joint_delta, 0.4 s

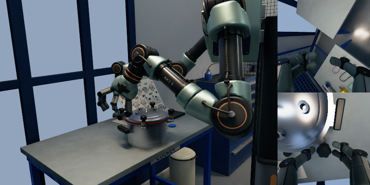R joints 37 -3 62 -2 -99 -57, 604 -211 187, -1 0 -100, 52 86 0, 40, tips 0 -29 146, 12 29 147, -12 28 146. L joints -12 28 141 19 -90 21, 438 282 319, 58 0 -81, -81 0 -58, 25, tips 0 22 130, 12 -20 131, -12 -20 130. Torso joints 943. Base. Camera 71 1016 556, 32 -92 -20, -95 -32 -4

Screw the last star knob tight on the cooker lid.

R503501494501504119501t500499499i500500500m500500500 Lt500501500i500500500m500500500 B500500500
